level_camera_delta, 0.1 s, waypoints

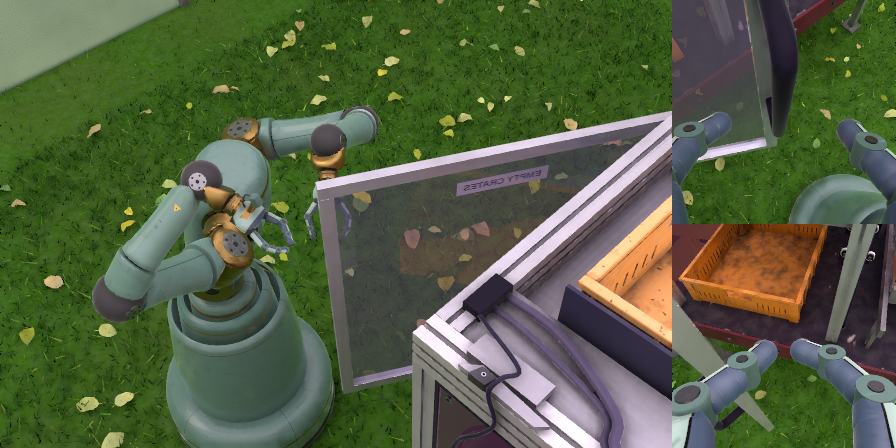R -147 909 796, 76 50 -42, -48 0 -88, 5, tips 0 -8 96, 0 8 96. L -89 1029 924, -4 64 -77, -100 0 5, 47, tips 0 29 96, 0 -28 97. Camera 1980, -5 73 68, 100 7 0

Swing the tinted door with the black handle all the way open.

R500500500499499500501t500501499i500500500 L500530465500500500483t500490499i500515498
